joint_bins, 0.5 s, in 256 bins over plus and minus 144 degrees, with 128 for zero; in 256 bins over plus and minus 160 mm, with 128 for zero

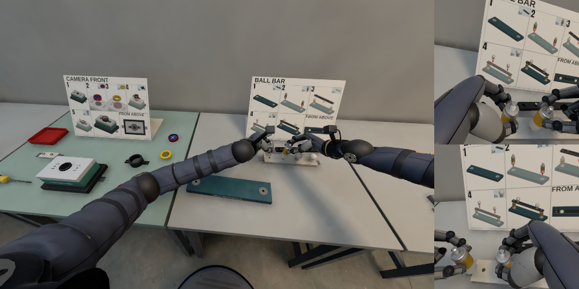R joints 95 60 -118 97 -100 12 -113, 611 -224 89, 9 67 -73, 99 -14 0, 19, tips 15 28 124, 23 62 125, 6 63 125, -10 40 59, -21 40 54. L joints 50 9 -65 91 11 -59 108, 601 -142 93, 21 -74 -64, -96 -28 0, 20, tips 15 -28 125, 23 -62 125, 6 -63 125, -10 -40 60, -21 -40 54. Torso joints 693. Camera 131 10 557, 70 10 -71, 14 -99 0

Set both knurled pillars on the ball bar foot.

128 133 132 140 113 135 142 12 128 128 128 128 128 128 128 128 128 128 129 126 128 129 126 125 146 130 147 137 129 124 13 128 128 128 128 128 128 128 128 128 128 127 126 128 127 126 126
